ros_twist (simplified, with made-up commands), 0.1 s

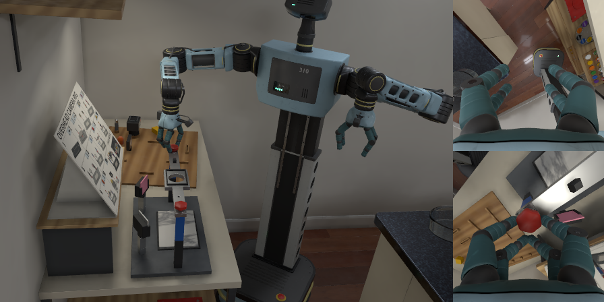R 463 -320 253, 0 0 -100, 100 0 0, 30, tips 18 -22 130, 19 24 131, -19 4 130, -19 -6 130. L 361 300 400, 0 0 -100, 0 -100 0, 60, tips 19 38 131, 19 -38 131, -19 -37 131, -19 38 131. Base. Camera 1647 449 978, -81 -37 -46, -45 89 9

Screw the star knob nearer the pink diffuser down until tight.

right_twist: {linear: {x: -0.012, y: 0.001, z: 0.005}, angular: {x: -0.01, y: 0.01, z: -0.72}}
right_gripper: {position: 0.016}
right_thumb: {thumb_x: 0.000, thumb_y: 0.000, thumb_z: 0.000}
right_index: {index_x: 0.000, index_y: 0.000, index_z: 0.000}
right_middle: {middle_x: 0.000, middle_y: 0.000, middle_z: 0.000}
right_ring: {ring_x: 0.000, ring_y: 0.000, ring_z: 0.000}
left_twist: {linear: {x: 0.000, y: 0.000, z: 0.000}, angular: {x: 0.00, y: 0.00, z: 0.00}}
left_gripper: {position: 0.060}
left_thumb: {thumb_x: 0.000, thumb_y: 0.000, thumb_z: 0.000}
left_index: {index_x: 0.000, index_y: 0.000, index_z: 0.000}
left_middle: {middle_x: 0.000, middle_y: 0.000, middle_z: 0.000}
left_ring: {ring_x: 0.000, ring_y: 0.000, ring_z: 0.000}
cmd_vel: {linear: {x: 0.000, y: 0.000}, angular: {z: 0.00}}
